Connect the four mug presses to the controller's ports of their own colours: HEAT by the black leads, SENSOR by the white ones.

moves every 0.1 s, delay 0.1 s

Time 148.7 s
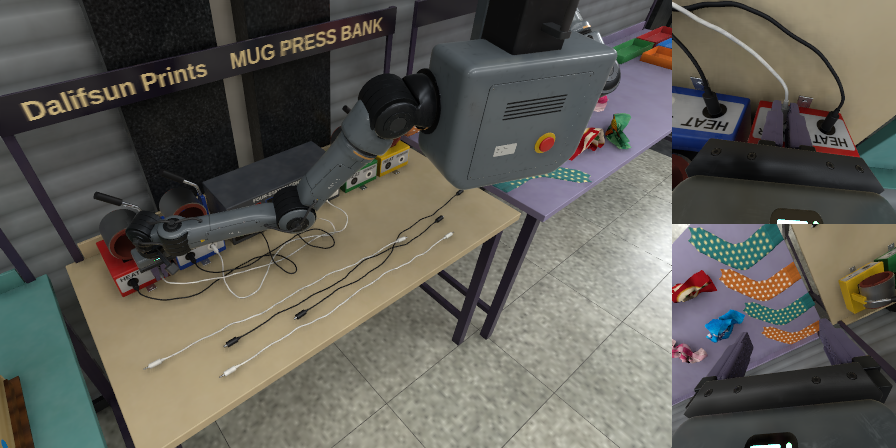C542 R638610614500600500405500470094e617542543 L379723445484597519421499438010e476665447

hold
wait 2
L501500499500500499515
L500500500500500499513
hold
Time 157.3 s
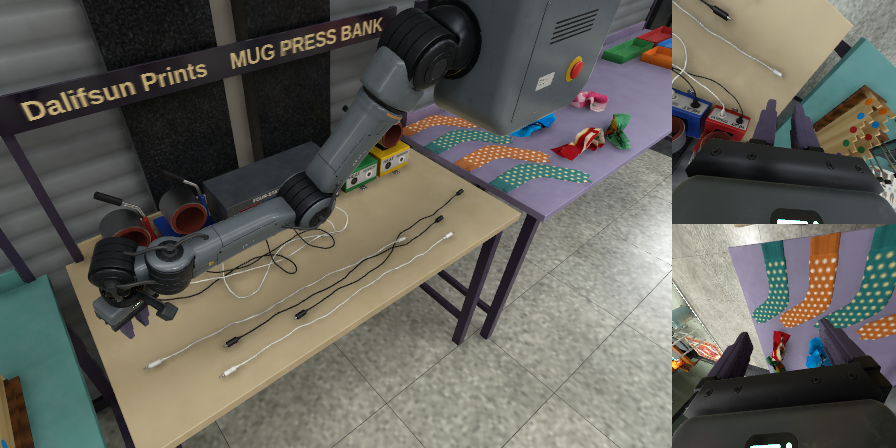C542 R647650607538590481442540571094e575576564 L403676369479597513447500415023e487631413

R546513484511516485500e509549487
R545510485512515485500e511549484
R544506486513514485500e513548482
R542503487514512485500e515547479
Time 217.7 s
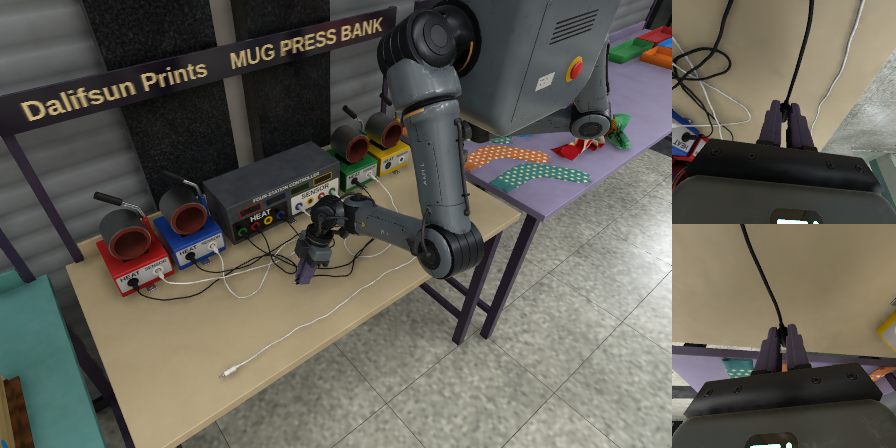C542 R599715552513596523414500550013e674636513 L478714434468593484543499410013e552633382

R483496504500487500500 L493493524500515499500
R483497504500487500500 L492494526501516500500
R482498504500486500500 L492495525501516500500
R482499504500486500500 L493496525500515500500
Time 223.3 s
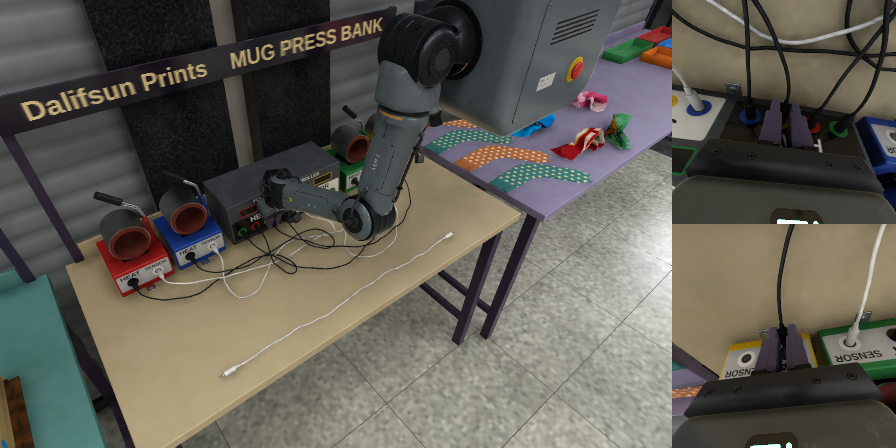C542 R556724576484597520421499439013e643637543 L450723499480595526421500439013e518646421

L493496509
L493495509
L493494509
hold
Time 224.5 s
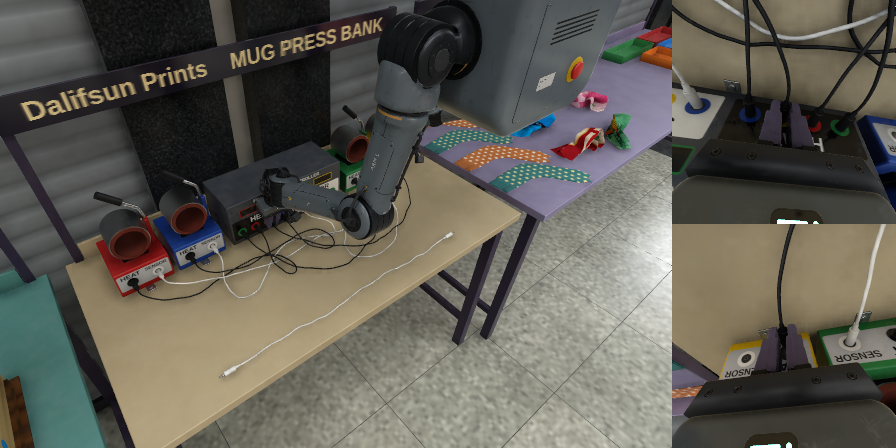C542 R556724576484596520421499439013e643637543 L449723500480595525421500439013e518646421

L502501498
L503501498
L503501497
hold
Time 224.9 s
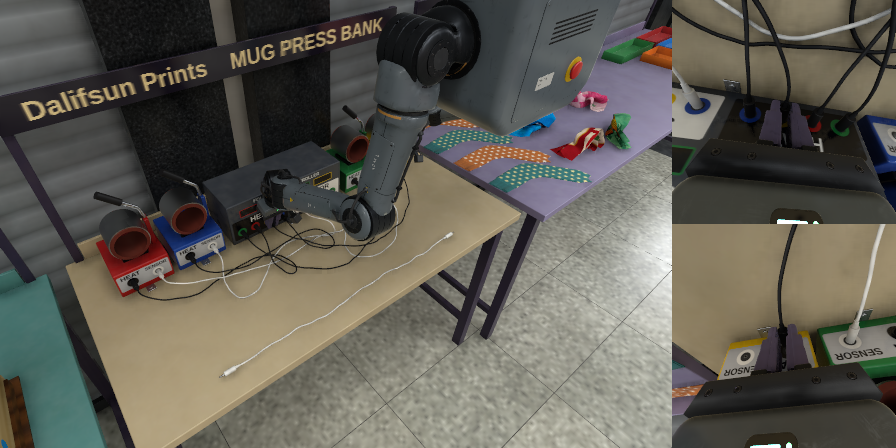C542 R556723576483596521421499439013e643637543 L449723500478594527421500439013e518646420

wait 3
L502500498499500500515
L502500499499500500511
L501500499500500499500
hold
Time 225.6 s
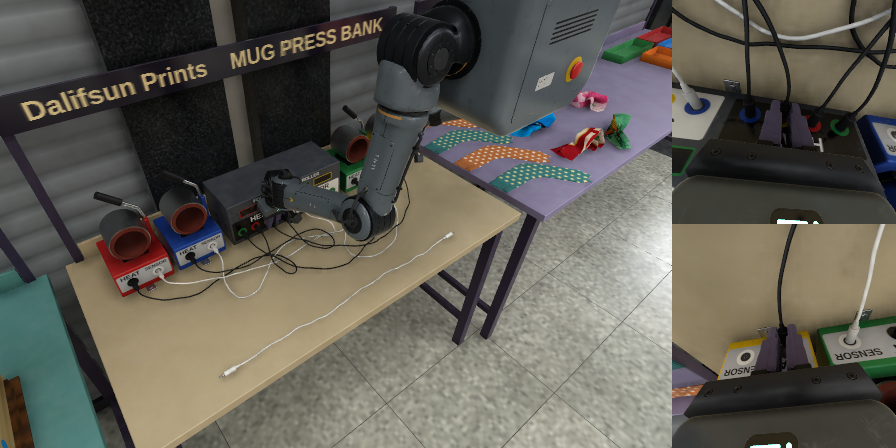C542 R556723576483596521421499439013e643637543 L449723500478594527421499438013e518646420

hold
hold
L500500500
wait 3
R499499501500500499500
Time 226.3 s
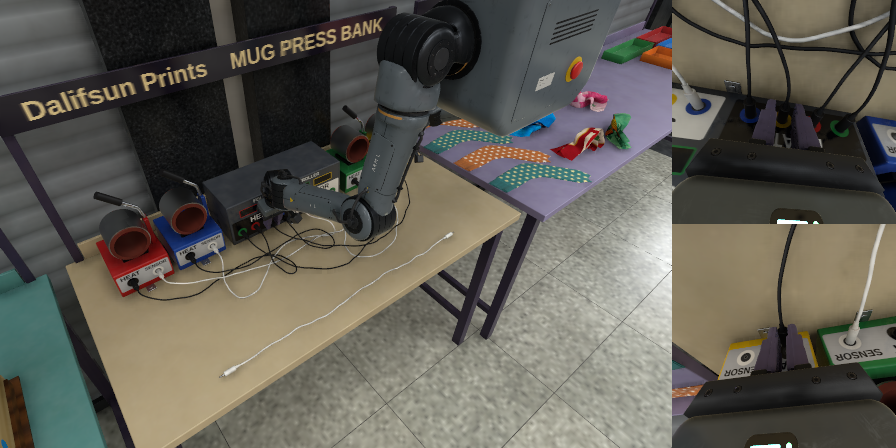C542 R556723576483596521421499439013e643637543 L450723500479594527421500438024e519646420

R499499502
R499500503
R499500503
R498500503
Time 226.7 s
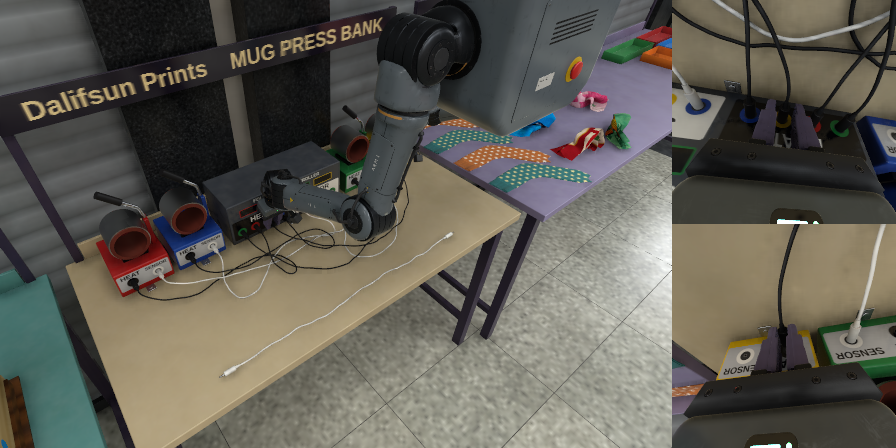C542 R556723577484597521421500439013e642637543 L450723500479594527421500438024e519646420

R497500503e496497505
R497499503
R498499503
R499500503
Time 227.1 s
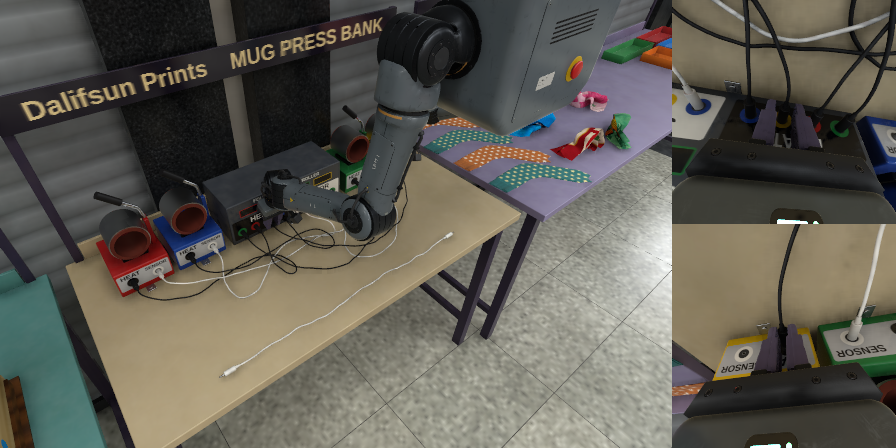C542 R555723578485597520421500439013e640636545 L450723500479594527421500438024e519646420

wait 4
R498499503
R497498504
R497497505501500500500
R496497506
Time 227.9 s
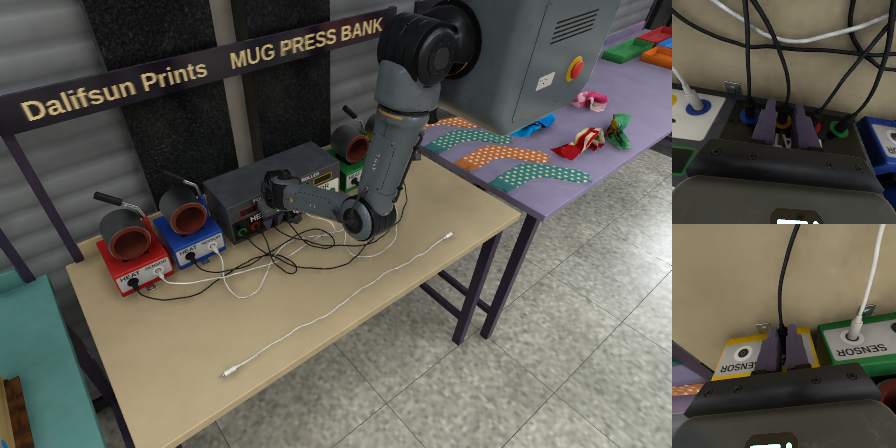C542 R554723578485597520421500439013e639636545 L450723500479594527421500438024e518646420

R495497507
R495496508
R494496509501500501500
R493496510
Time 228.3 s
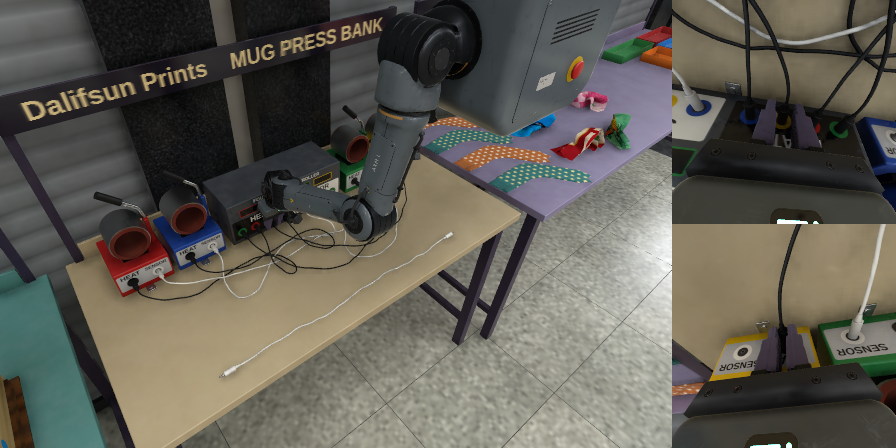C542 R554723579486597520421501439013e638636545 L450723499479594527421500438024e519646420

R492496510
R493495510
R493495510
R492494511
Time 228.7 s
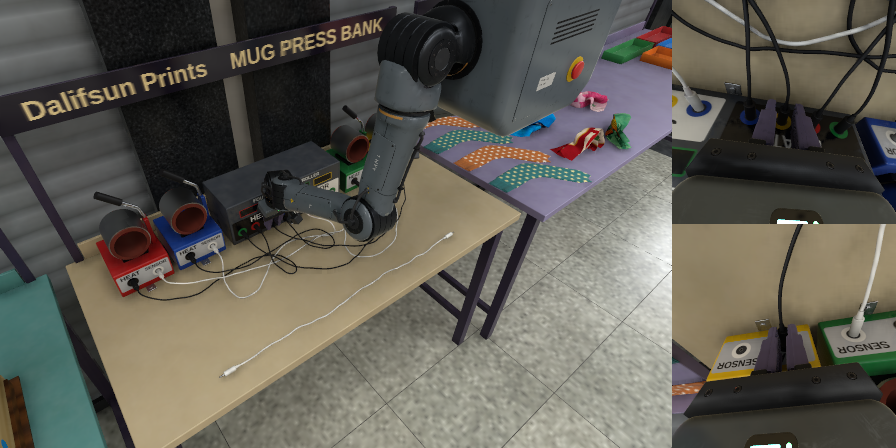C542 R553723580486597519421501438013e637636545 L450723499479594527421500438024e519646420

hold
hold
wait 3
R494496509
R496498506
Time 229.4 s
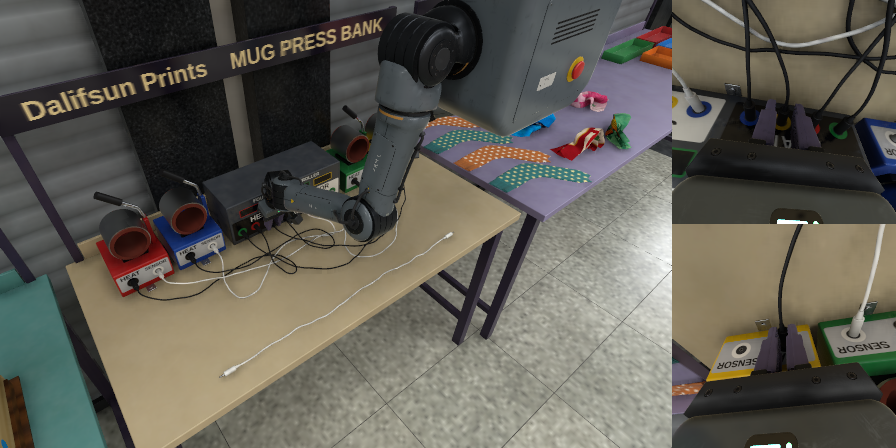C542 R553723580486597519421501438013e636636545 L450724499479594527421500438024e519646420

R498499504
R500500501
R501500499
R502501498
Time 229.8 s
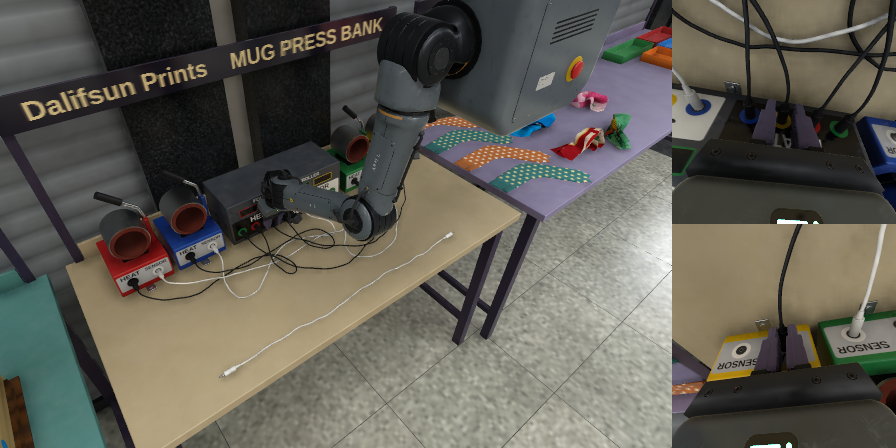C542 R553723580485597520421501439013e638636545 L450723500479594527421500438024e518646420

hold
hold
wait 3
R501500499500500500514
R501500500500500500511
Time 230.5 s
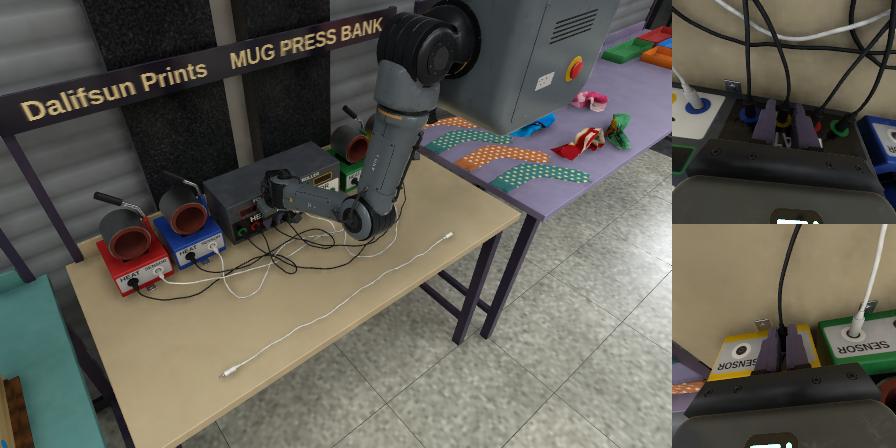C542 R553723580484596521421500439013e639636545 L449723500479594527421500438024e519646420

hold
hold
R500499500
hold
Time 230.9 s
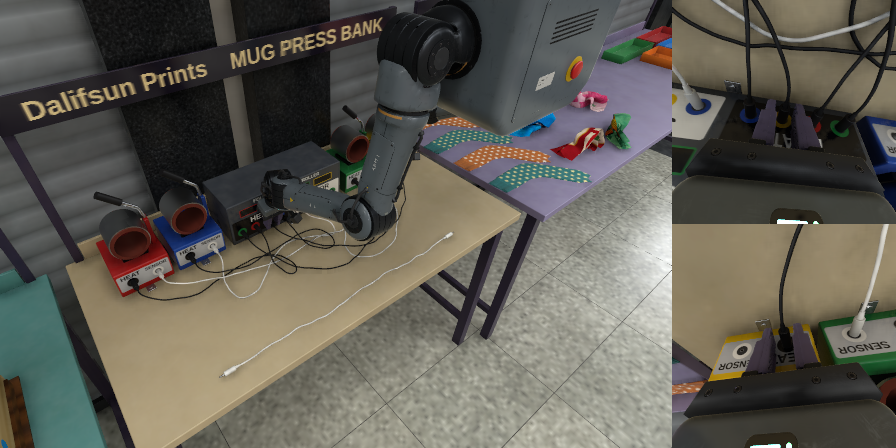C542 R554723580484596521421500439027e639636545 L450723500479594527421500438024e519646420

hold
hold
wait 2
R501495498 L501495498
R503489494 L502488494500499500500
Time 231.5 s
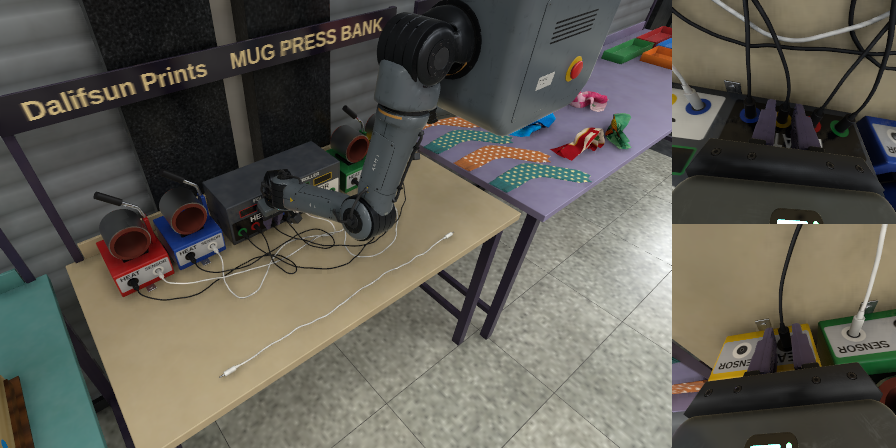C542 R554723580484596521421500439024e639636545 L450723500479594527421500439024e518646420

R506483488500502500500 L503482488500497500500
R507479482500504499500 L504479482500495500500
R505478473500507499500 L502479473500492500500
R503480465500509500500 L499481466500488500500
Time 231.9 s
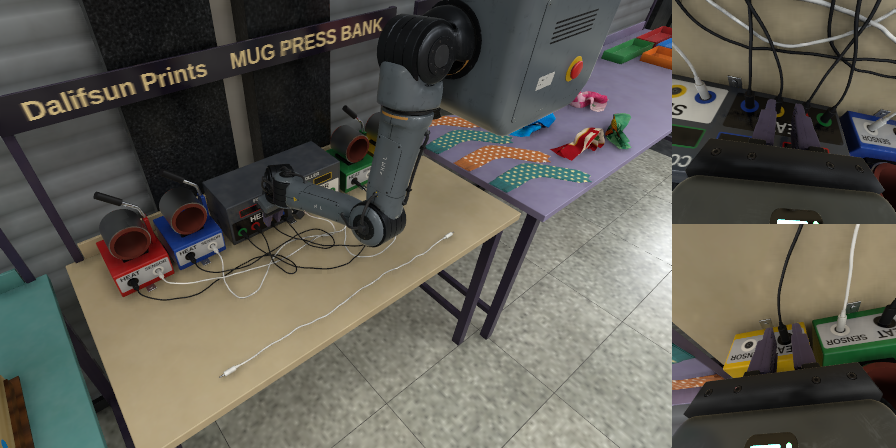C542 R556714573485596522418501442024e644637542 L451715493477594526425500434024e523646416

R503485461500511500500 L497486460499485500500
R502490460500513500500 L497491459499484500500
R501495460500514500500 L495495459500484500500
R502499459500514500500 L494497458500484500500
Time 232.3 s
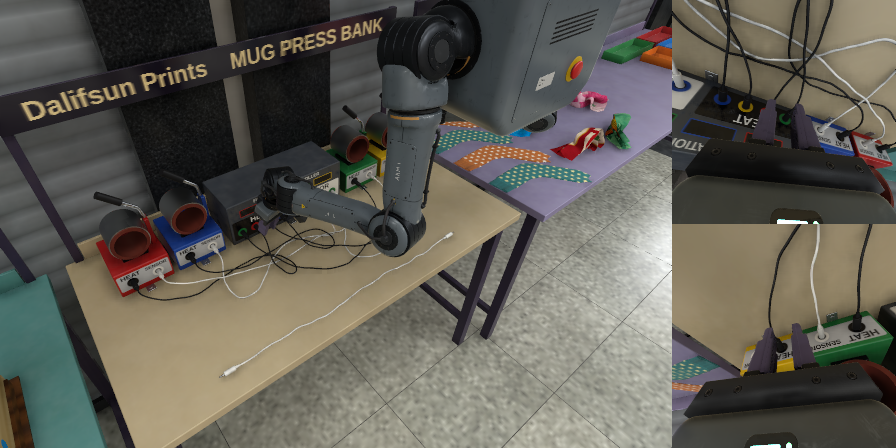C542 R557708556489596524409500458024e647641531 L450709476472594520442500419024e533646409

R504500460500515500500 L494498458500483501500
R507499461500516500500 L494499459500483501500
R509500464500516500500 L495500459500483500500
R511501467500517500500 L495500459500483500500
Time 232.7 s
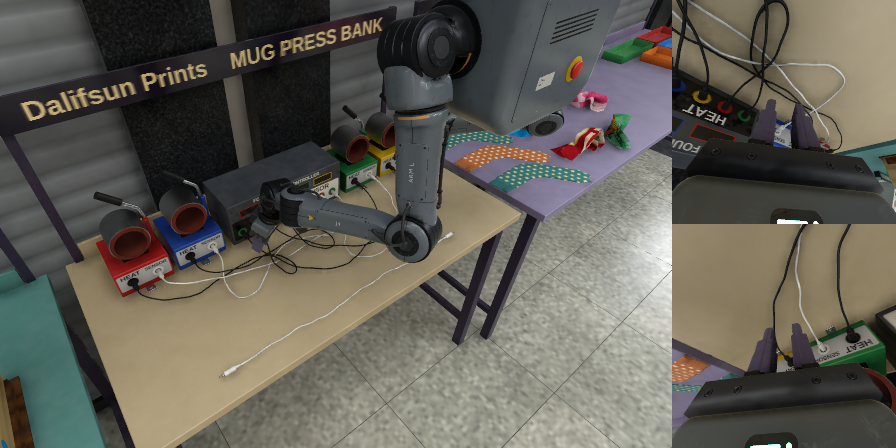C542 R560708538495596526402500481024e649642527 L447708457467594512465500406024e540644403

R512501471500517500500 L496500458500483500500
R513501473500516500500 L496501456499484500500
R514502474500516500500 L495501456499484500500
R515502476500517500500 L495500456500483500500
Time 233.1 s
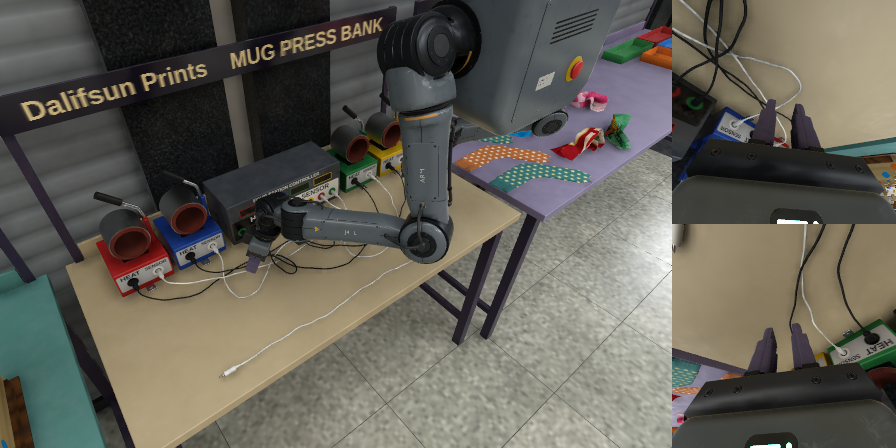C542 R565708525502596527400500507024e651642527 L445708437465594503490500401024e546643402

R515502478500517500500e503502492 L495500458500484500500
R516503479500516499500 L496501459500484500500
R517503480500517499500 L496501458499484501500
R519502480500517500500 L497502458499484500500
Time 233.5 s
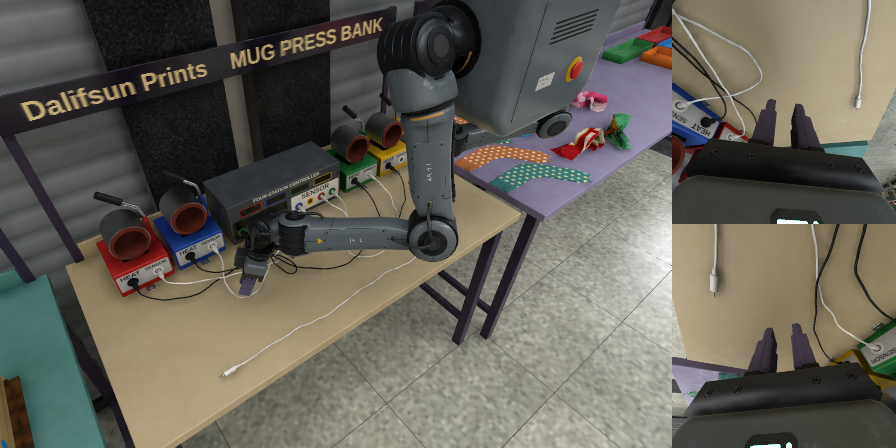C542 R572710515509596525405501532024e652642525 L443709418465594495515500401024e550643403

R520504480500516500500 L497503458500485500500e498500499
R519505481500516500500 L496504458500485500500
R518506480500517500500 L496505456499485500500
R518508479500517500500 L497508458500485500500
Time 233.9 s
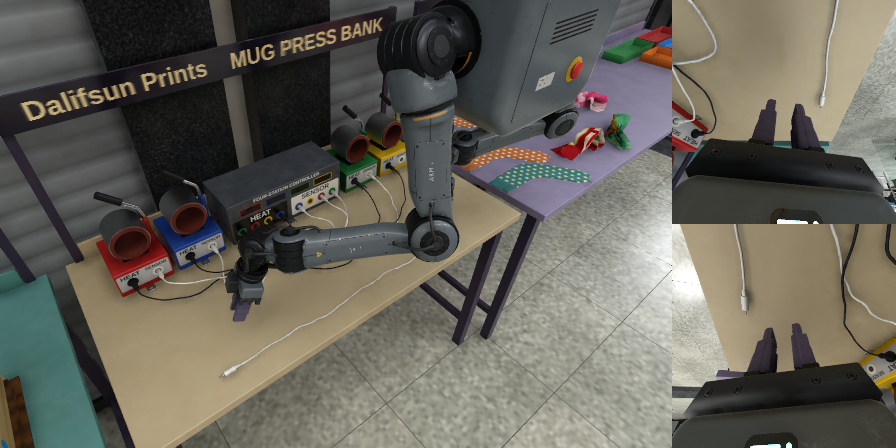C542 R581711506515596522417500555024e656642523 L442710399468594486538500408024e549643403

R519511480500517500500 L497512461500485500500
R518514481500516500500e505498499 L496515464499486500500
R515519484500513500500 L497519470499489500500
R511522489500510500500 L499522479500492501500
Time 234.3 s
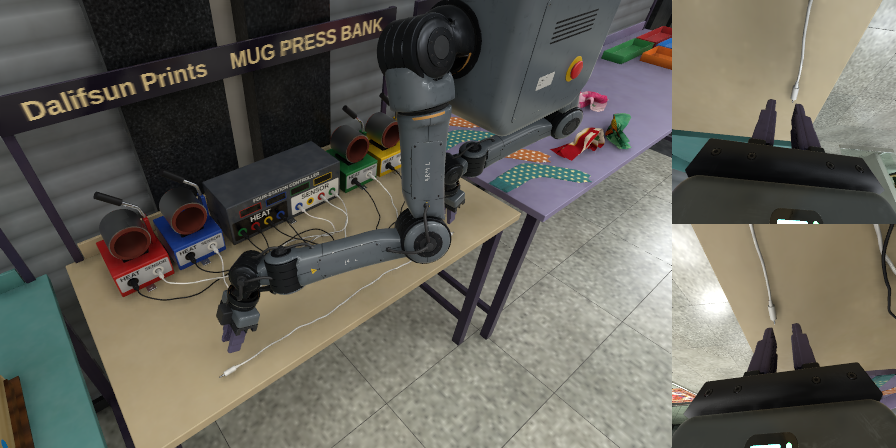C542 R589717497520596518433500574024e658641522 L440716382472594479557499418024e544643402

R507519494500506500500 L500519489
R503512497 L501513496500499500500
R500506499 L500506499
hold
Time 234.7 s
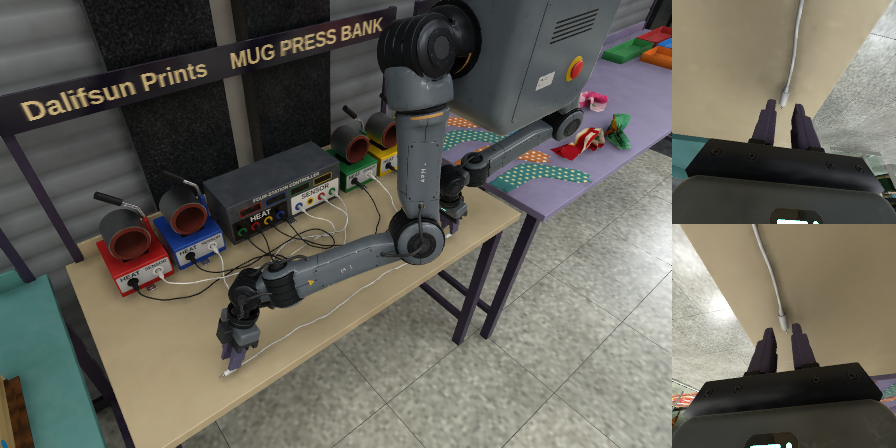C542 R591724495522596516439500579024e658642520 L440724377472594478562500421024e541643401

hold
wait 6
R500502500 L500502500
R499505500 L500505500
R499508499 L499509499
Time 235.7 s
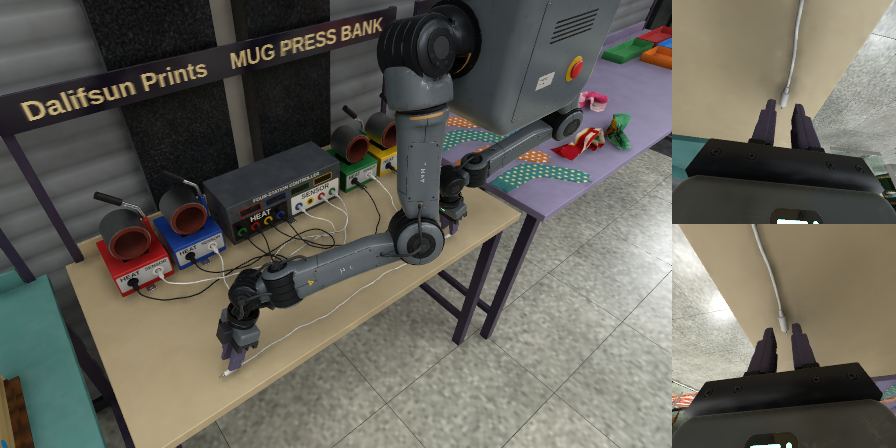C542 R591725495521596516439500579024e658642520 L440724377472594478562500421024e541643401

R499511499 L499511499
R499512499 L499512500
R499511500 L500511500500499500500
R499508500 L500508499
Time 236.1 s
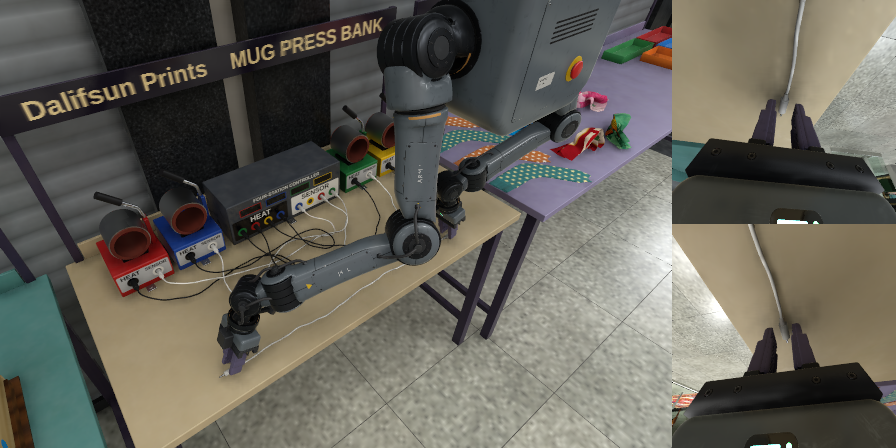C542 R591729494522596516439500579024e656642519 L440729377472594478561500421024e539643401

R499504500 L499505499
L499503500
R500501501
hold
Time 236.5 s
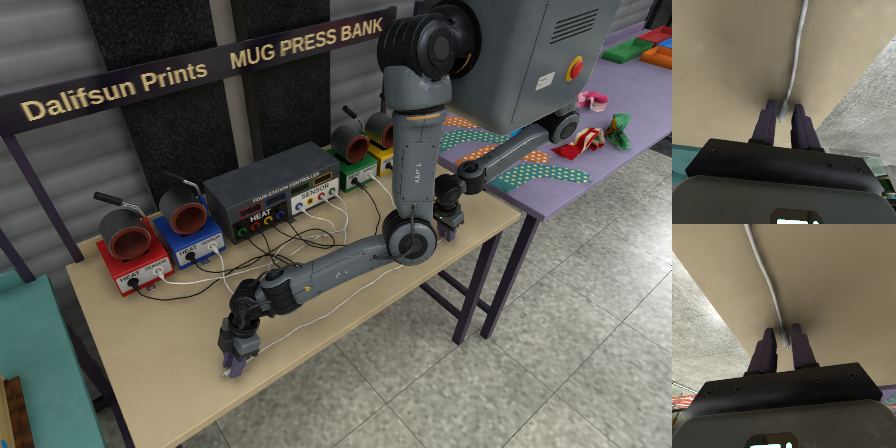C542 R590731494521596516439500579024e655643518 L440731377473594478562500422024e538643401

R500500500
R500500499500500500476 L500500500500500500476
hold
hold
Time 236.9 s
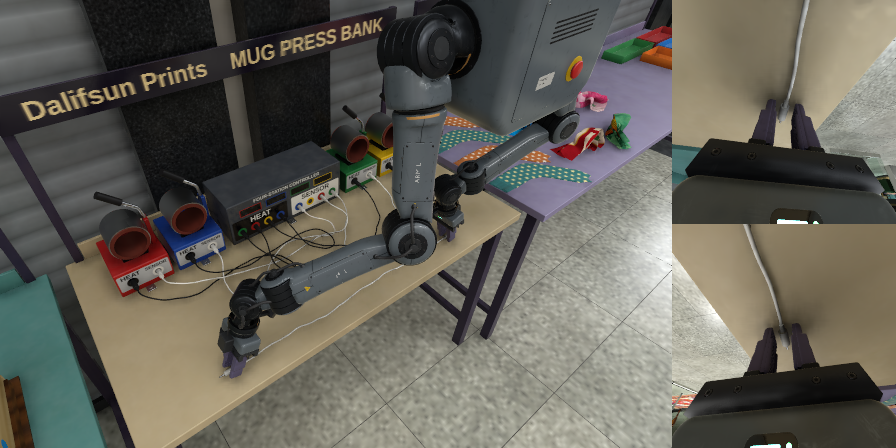C542 R590732494521596516439500579024e655643518 L440731377472594478562500422024e538643401

hold
hold
hold
hold
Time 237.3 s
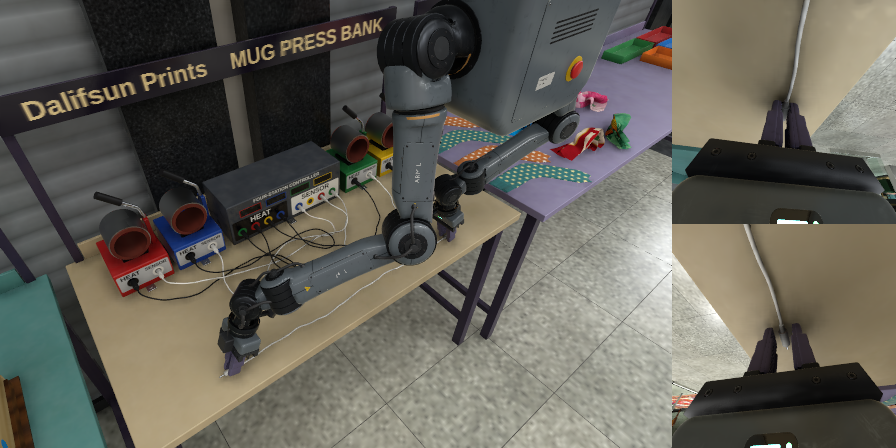C542 R590732494521596516439500579024e655643518 L440731377473594478562500422010e538643401

hold
hold
hold
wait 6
R500496501 L501495501
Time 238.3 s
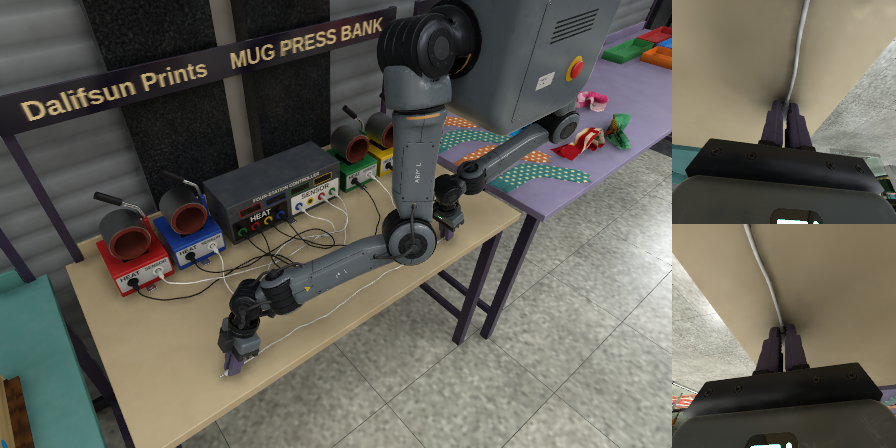C542 R590732494521596516439500579010e655643518 L440731377473594478562500422010e538643401

R500492501 L503490502
R500487503500499500500 L505484506500501500500
R499483506500497500500 L507479511500502500500
R498480511500495500500 L510476518500504500500
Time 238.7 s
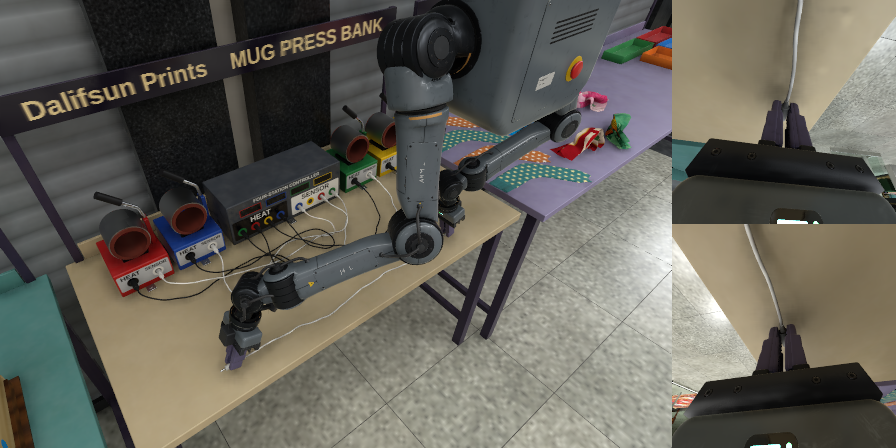C542 R590727495521596517438500578010e657642519 L441726379472594478561500421010e541643402

R498479514500494500500e505496510 L512476522500505500500
R498481518500493500500 L513479525500506500500
R499484520500491500500 L512482527500507500500
R498487523500489499500 L513486529500508499500
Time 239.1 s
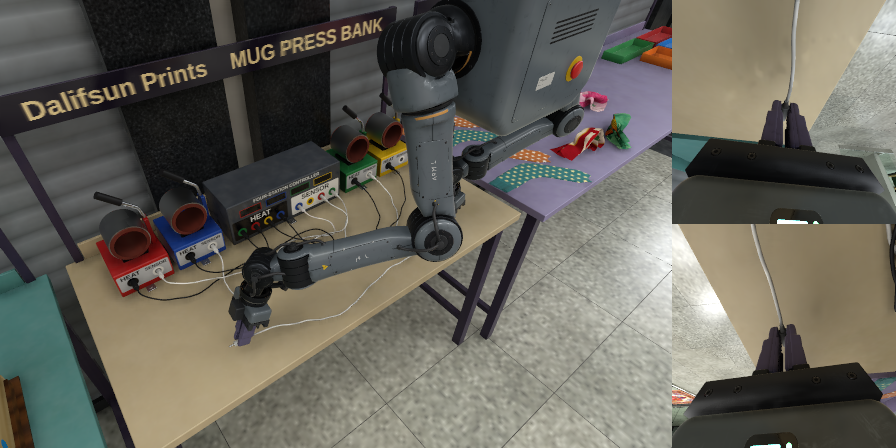C542 R589718502519596518430500572010e659640523 L447716389470593480555500416010e550643403

R498489524500489499500 L513488530500509499500
R499491524500489500500 L514489531500509500500
R501492524500489500500 L515491532500509500500
R501493524500489500500 L515493532500510500500
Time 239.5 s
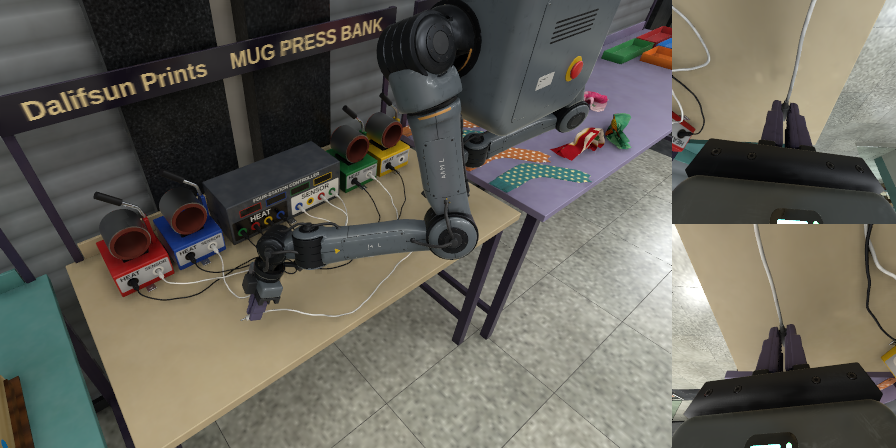C542 R589714513516596521419501559010e663638526 L453710403468594484543499410010e558640403

R498494524500489500500 L514494531500510500500
R498496524501489500500 L515494532501510500500
R499496524501489500500 L515495533501510500500e505492486
R499496524500489500500 L515496533500510500500
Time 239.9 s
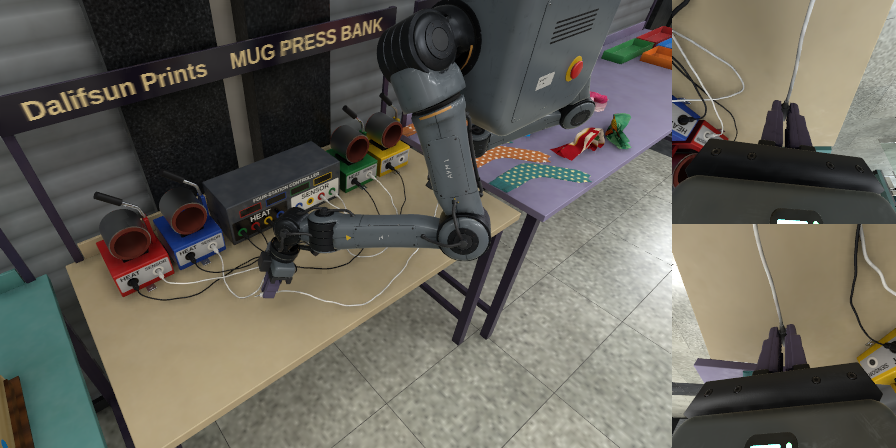C542 R589711524512596524410501544010e667636527 L459707417466594490528500404010e563637399

R498497522499489500500 L513495531500510500500
R498498521500489500500 L513495532500511500500
R498499521501489501500 L514496535500511500500
R498500521500489500500 L515497534500511499500
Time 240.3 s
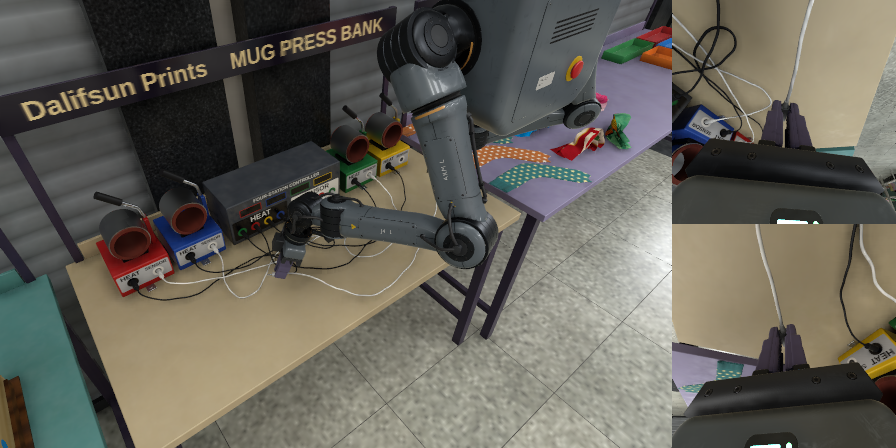C542 R588710534508596526404501528010e670635526 L466705432465593495512499401010e562634390

R498500520500489500500 L515497533500512499500
R497500520500489500500 L515497532500512500500
R497500522500489500500 L515497533501512500500
R497501520500489500500 L516499534501512500500
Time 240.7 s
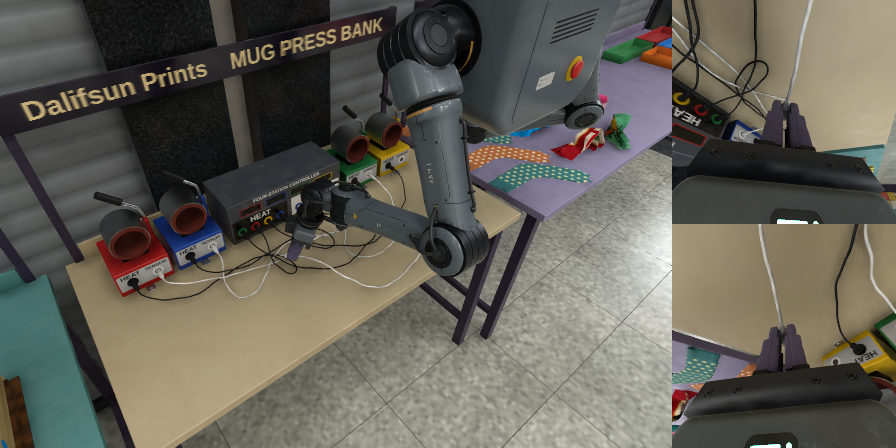C542 R587710543503596527401501510010e672635524 L472704447465594501494499400010e555632383

R497502519500489500500 L516500534500512500500
R496503519500489500500 L515501534500513500500
R496504518500489500500 L515501534500513499500
R497503518500489500500 L516501535500513499500
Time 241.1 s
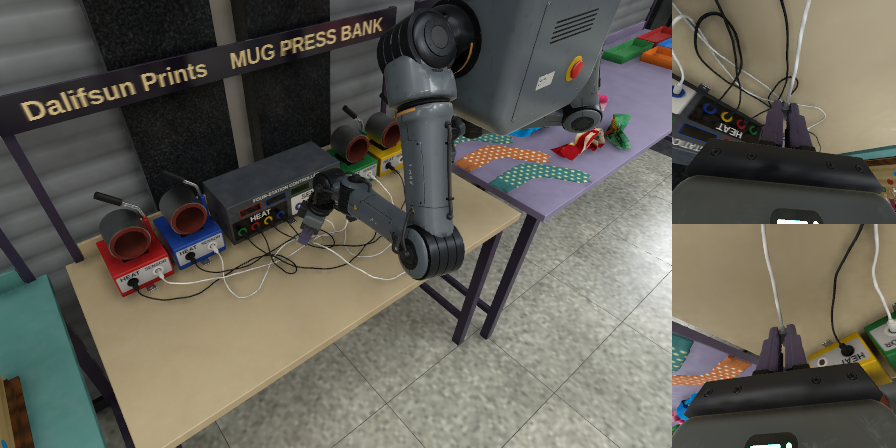C542 R585711552499596527400501493010e671636521 L479704462466594508475499403010e544633381

R496503518500489501500 L515501534500513500500
R494505517500489501500 L514501533500514500500e480506510
R495506517500489500500 L514502533500514500500
R495505517500489500500 L515504534501513500500
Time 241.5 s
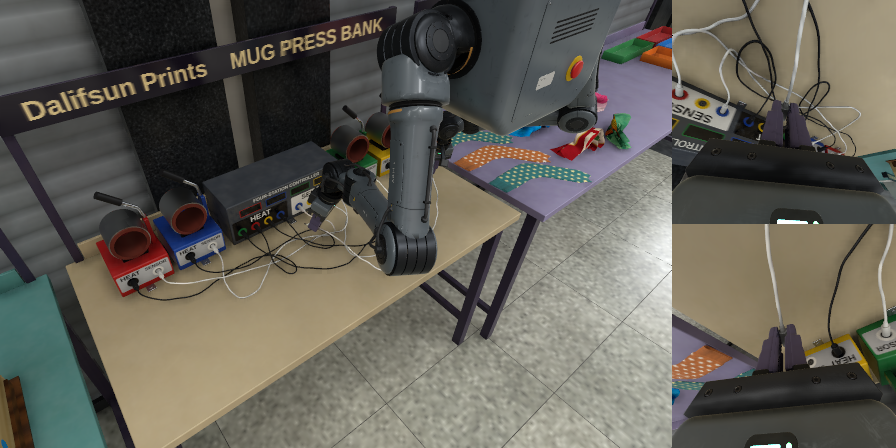C542 R583713560494596526403500476010e669637522 L486704477468594515456499410010e533636385

R495506516500489500500 L514505534501513499500
R495506516500489500500 L513505534500514499500
R494506517500489500500 L511505534500514500500
R494506517500489500500 L508508534500512500500
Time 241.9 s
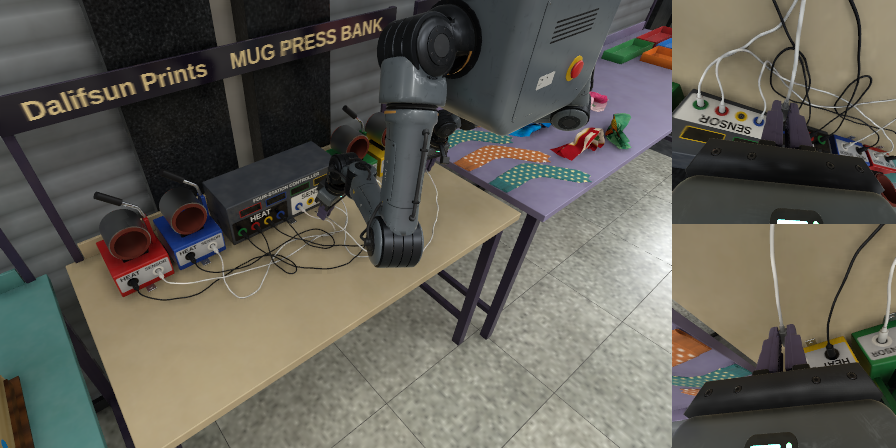C542 R581716567490596525408500460010e666637526 L492707492472594521438499422010e529640393

R494506517500489500500 L504511533500511500500
R494507518500489500500e491498517 L499516531501510499500
R492508519499489500500 L494520528501509499500
R490509520499492500500 L492521526500508500500
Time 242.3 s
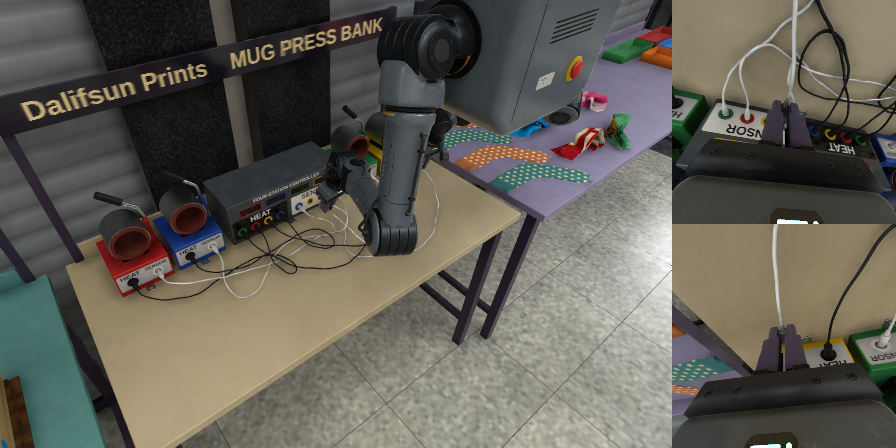C542 R578719574486596523416501446011e663636532 L493712505476594525427500432010e529644405

R487508519500495500500 L490520524500506500500
R487506517 L489518520500503500500
R488504514500499500500 L489514517
R491502510 L490507513
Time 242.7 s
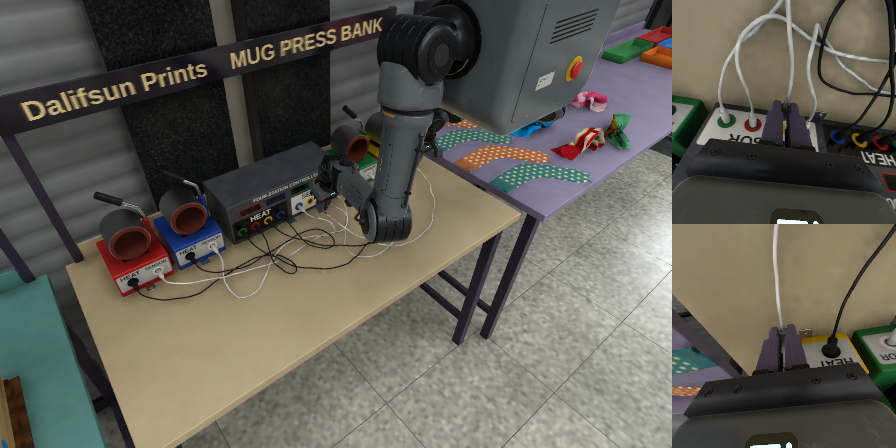C542 R573723583484597521421500439011e655637537 L488722517479594527421500439010e528647417

R495500507 L492502508
L497500504
hold
hold
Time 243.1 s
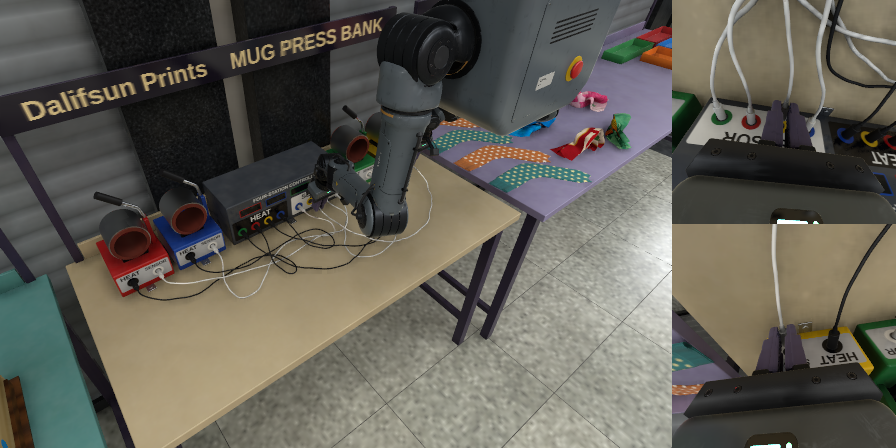C542 R571723586484597521421500439011e652637539 L485723520478594527421500438010e526647422

hold
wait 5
R499501502 L499501501
R499501503500500501500 L498501502
R498500503 L497501503
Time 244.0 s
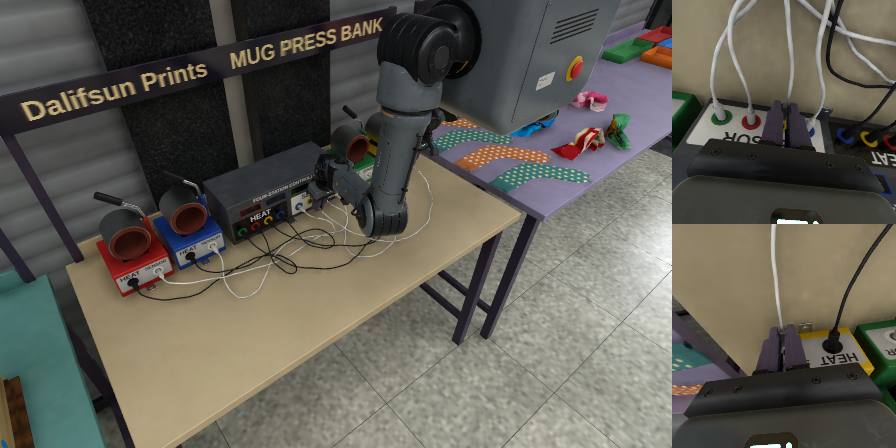C542 R571723586484597521421500439011e652637539 L485723520478594527421500438010e526647422

R499500502 L498501503
L499500502
hold
hold
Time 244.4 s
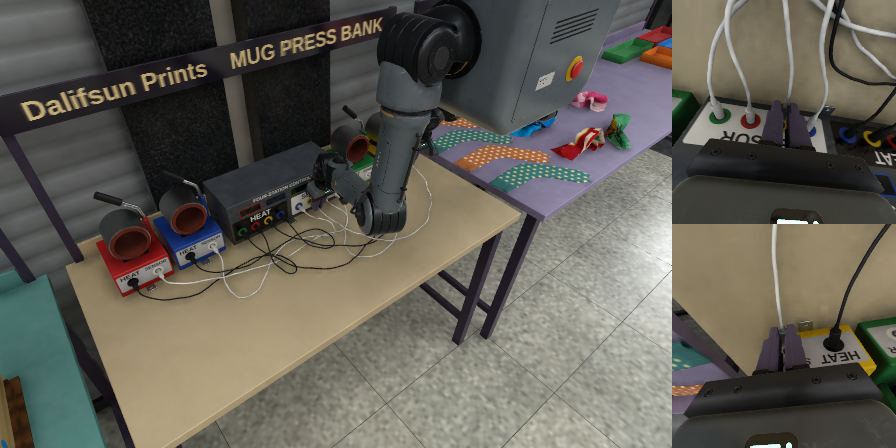C542 R570723587484596521421500439010e651637539 L484723522478594527421500438010e526647424

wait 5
L499499501
L498499502
L498500503
L497500504
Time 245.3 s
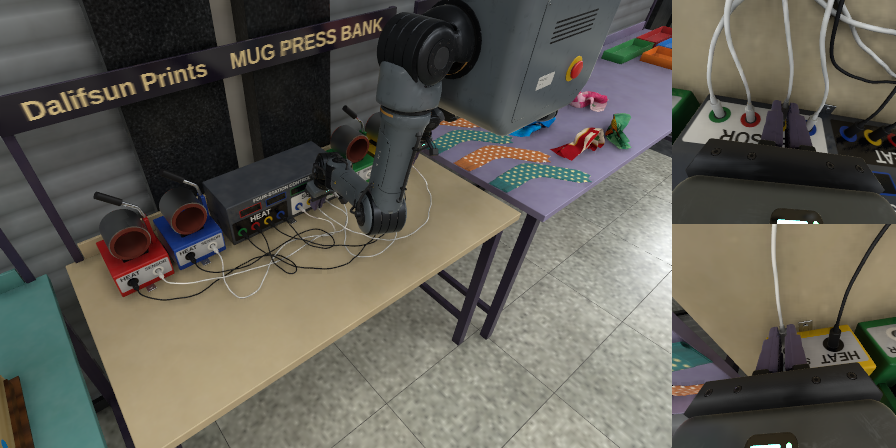C542 R570723587484596521421500439010e651637539 L484723522478594527421500438010e526647424

L496500505
L497500504501500500500
L498499502
hold
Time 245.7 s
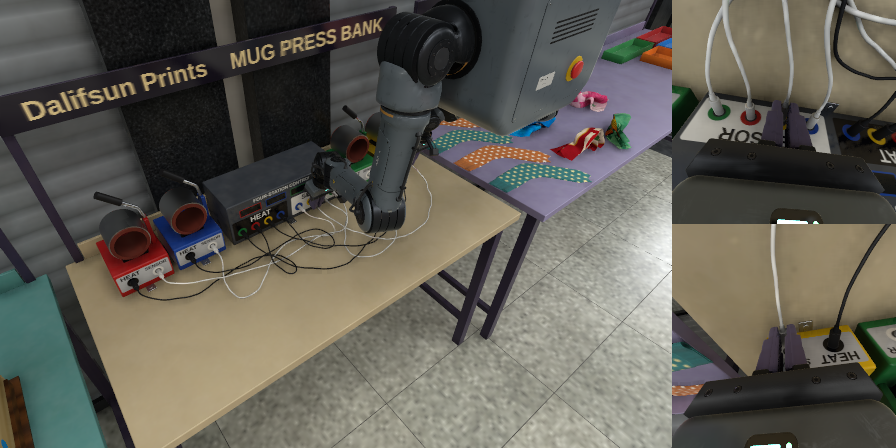C542 R570723587484596521421500439010e651637539 L483723523479594528421500439010e525647426

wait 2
L498499503
L497498504
L496498504
L496498505
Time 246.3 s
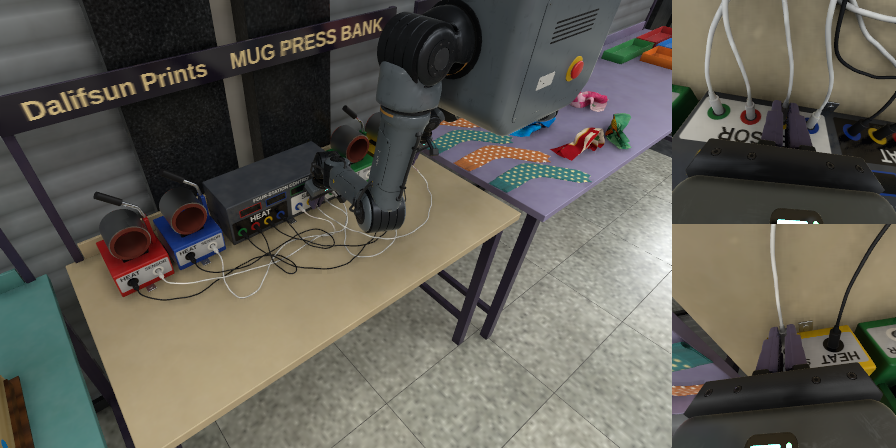C542 R570723587484596521421500439010e651637539 L483723524479594527421500439010e525647426

R499500501 L495497506
L494497506
L494496507
L493496508
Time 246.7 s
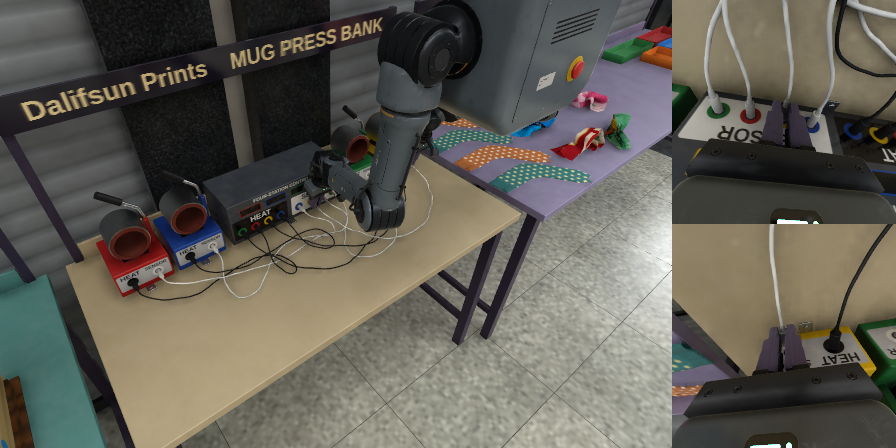C542 R571723586484596521421500439010e651637539 L482723524480594527421500439010e525647427

L492496509
L492496509
L493496509
L492495509
